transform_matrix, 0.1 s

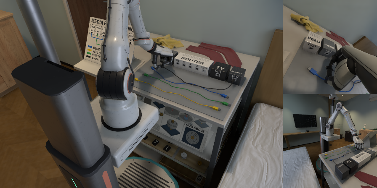R 611 135 33, 4 -2 -100, 92 -38 4, 1, tips 24 50 154, 26 81 156, 9 64 91, -15 60 81, -31 59 74. Base. Camera -373 -469 797, 59 48 -65, 58 -81 -8
matrix: 0.382 0.923 0.040 0.611 0.924 -0.382 -0.017 0.135 0.000 0.043 -0.999 0.033; gripper: 0.001; thumb: 0.024 0.050 0.154; index: 0.026 0.081 0.156; middle: 0.009 0.064 0.091; ring: -0.015 0.060 0.081; little: -0.031 0.059 0.074
base: 0.000 0.000 0.000

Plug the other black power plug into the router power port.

matrix: 0.467 0.884 0.037 0.612 0.884 -0.466 -0.021 0.132 -0.001 0.042 -0.999 0.034; gripper: 0.000; thumb: 0.025 0.059 0.151; index: 0.027 0.072 0.153; middle: 0.009 0.064 0.090; ring: -0.015 0.061 0.081; little: -0.030 0.059 0.074
